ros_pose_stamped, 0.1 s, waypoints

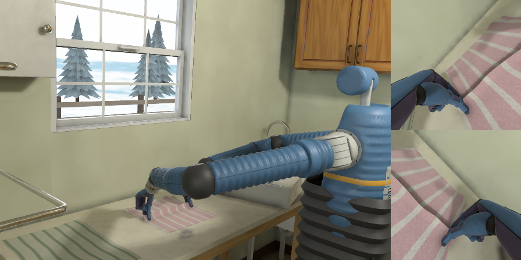R 739 218 16, -3 0 -100, 100 -3 -3, 4, tips 16 19 145, 16 39 142, 6 36 79, -9 32 69. L 747 492 17, -2 0 -100, -100 2 2, 2, tips 15 -23 144, 15 -44 143, 6 -36 80, -9 -32 71. Camera -521 1585 703, 66 -73 -16, -73 -68 5
right_pose: {position: {x: 0.7387, y: 0.2181, z: 0.0165}, orientation: {x: -0.717, y: -0.697, z: 0.009, w: 0.011}}
right_gripper: {position: 0.0039}
right_thumb: {thumb_x: 0.0160, thumb_y: 0.0187, thumb_z: 0.1446}
right_index: {index_x: 0.0157, index_y: 0.0394, index_z: 0.1418}
right_middle: {middle_x: 0.0061, middle_y: 0.0358, middle_z: 0.0788}
right_ring: {ring_x: -0.0088, ring_y: 0.0319, ring_z: 0.0688}
left_pose: {position: {x: 0.7465, y: 0.4917, z: 0.0173}, orientation: {x: 0.698, y: -0.716, z: -0.004, w: 0.008}}
left_gripper: {position: 0.0018}
left_thumb: {thumb_x: 0.0155, thumb_y: -0.0228, thumb_z: 0.1444}
left_index: {index_x: 0.0150, index_y: -0.0436, index_z: 0.1434}
left_middle: {middle_x: 0.0060, middle_y: -0.0356, middle_z: 0.0799}
left_ring: {ring_x: -0.0086, ring_y: -0.0317, ring_z: 0.0707}

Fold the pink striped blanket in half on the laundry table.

right_pose: {position: {x: 0.7389, y: 0.2186, z: 0.0188}, orientation: {x: -0.717, y: -0.697, z: 0.004, w: 0.005}}
right_gripper: {position: 0.0000}
right_thumb: {thumb_x: 0.0150, thumb_y: 0.0306, thumb_z: 0.1445}
right_index: {index_x: 0.0176, index_y: 0.0299, index_z: 0.1365}
right_middle: {middle_x: 0.0071, middle_y: 0.0364, middle_z: 0.0738}
right_ring: {ring_x: -0.0088, ring_y: 0.0328, ring_z: 0.0635}
left_pose: {position: {x: 0.7466, y: 0.4923, z: 0.0201}, orientation: {x: 0.699, y: -0.715, z: -0.001, w: 0.003}}
left_gripper: {position: 0.0000}
left_thumb: {thumb_x: 0.0150, thumb_y: -0.0291, thumb_z: 0.1444}
left_index: {index_x: 0.0165, index_y: -0.0356, index_z: 0.1395}
left_middle: {middle_x: 0.0065, middle_y: -0.0345, middle_z: 0.0786}
left_ring: {ring_x: -0.0086, ring_y: -0.0317, ring_z: 0.0688}
